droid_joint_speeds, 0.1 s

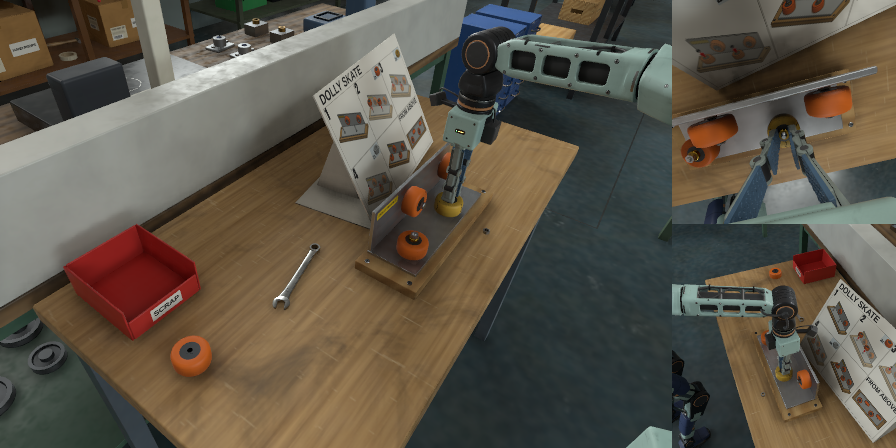R joints -91 -67 -115 61 -57 81 -15, 337 -560 89, 0 0 -100, -35 -94 0, 17. Torso joints 380. Camera 408 220 615, 16 -74 -65, -97 -25 5

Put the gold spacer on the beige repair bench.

[-0.01, 0.04, 0.02, -0.04, 0.02, 0.06, -0.02, 0.93, 0.000]
